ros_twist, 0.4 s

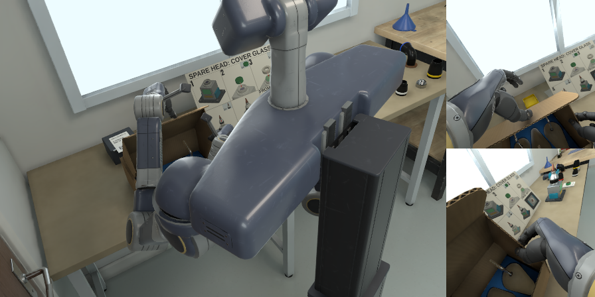R 500 -263 1009, 84 -11 -53, -13 -99 -1, 0, tips 13 37 124, 19 49 123, 6 49 124, -10 43 56, -22 41 51. L 560 -155 1173, 20 -49 -85, -80 41 -43, 66, tips 16 -10 125, 24 -91 125, 7 -91 125, -10 -40 66, -21 -39 59. Base. Camera -278 492 1807, 55 -56 -62, -77 -63 -11

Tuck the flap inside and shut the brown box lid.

right_twist: {linear: {x: -0.001, y: 0.000, z: 0.000}, angular: {x: 0.00, y: 0.00, z: 0.00}}
right_gripper: {position: 0.000}
right_thumb: {thumb_x: 0.000, thumb_y: 0.000, thumb_z: 0.000}
right_index: {index_x: 0.000, index_y: 0.000, index_z: 0.000}
right_middle: {middle_x: 0.000, middle_y: 0.000, middle_z: 0.000}
right_ring: {ring_x: 0.000, ring_y: 0.000, ring_z: 0.000}
right_little: {little_x: 0.000, little_y: 0.000, little_z: 0.000}
left_twist: {linear: {x: -0.001, y: -0.001, z: -0.102}, angular: {x: -0.03, y: -0.06, z: 0.00}}
left_gripper: {position: 0.078}
left_thumb: {thumb_x: -0.001, thumb_y: 0.011, thumb_z: -0.002}
left_index: {index_x: 0.000, index_y: 0.000, index_z: 0.000}
left_middle: {middle_x: 0.000, middle_y: 0.000, middle_z: 0.000}
left_ring: {ring_x: 0.000, ring_y: 0.000, ring_z: 0.000}
left_little: {little_x: 0.000, little_y: 0.000, little_z: 0.000}
cmd_vel: {linear: {x: 0.000, y: 0.000}, angular: {z: 0.000}}
